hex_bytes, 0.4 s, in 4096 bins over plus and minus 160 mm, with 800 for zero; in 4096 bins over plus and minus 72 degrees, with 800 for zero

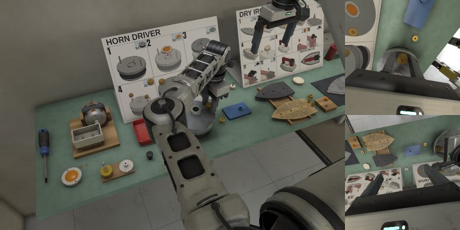R 297 405 660, 0 100 0, -90 0 -43, 110. L 122 595 585, 0 100 0, 49 0 -87, 36. Base. Camera 677, 0 74 67, 100 1 0

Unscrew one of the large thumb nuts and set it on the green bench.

8008008008008008000007FE7FF802804804DAAABA800800800
